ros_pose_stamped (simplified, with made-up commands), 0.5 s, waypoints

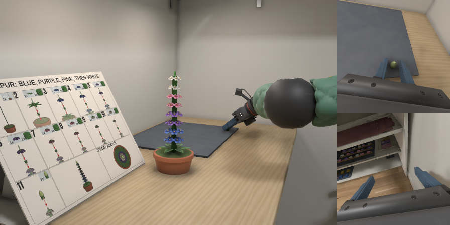R 454 -243 565, 84 0 -54, 0 -100 0, 110. L 892 -99 788, 75 -14 -64, -18 -98 0, 31. Base. Camera 492 1173 1082, 46 -87 -18, -88 -47 1
right_pose: {position: {x: 0.4543, y: -0.2425, z: 0.5648}, orientation: {x: 0.878, y: 0.000, z: 0.479, w: 0.000}}
right_gripper: {position: 0.1100}
left_pose: {position: {x: 0.8920, y: -0.0987, z: 0.7875}, orientation: {x: 0.903, y: -0.080, z: 0.421, w: 0.039}}
left_gripper: {position: 0.0314}
base: {forward: 0.0000, left: 0.0000, turn_left: 0.000}

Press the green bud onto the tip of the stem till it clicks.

right_pose: {position: {x: 0.4543, y: -0.2424, z: 0.5648}, orientation: {x: 0.878, y: 0.000, z: 0.479, w: 0.001}}
left_pose: {position: {x: 0.8924, y: -0.0986, z: 0.7865}, orientation: {x: 0.903, y: -0.080, z: 0.421, w: 0.039}}
left_gripper: {position: 0.0004}
